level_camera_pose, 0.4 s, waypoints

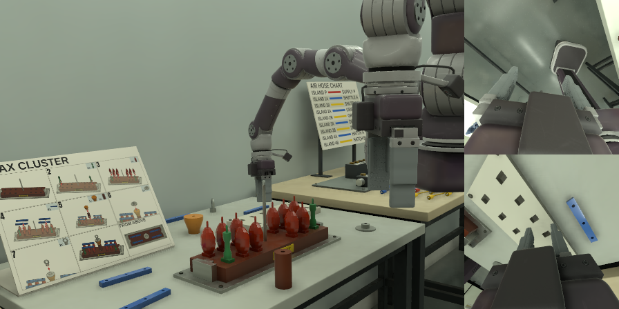R 94 338 1559, 2 98 -18, -35 18 92, 37. L 201 128 628, -1 100 1, 3 -1 100, 94. Base. Camera 1222, 0 12 99, 100 3 0
R523585640502598482465518592037 L550532407499600501503499600094 B500500500

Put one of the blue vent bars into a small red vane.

R519590658501600497428503570037
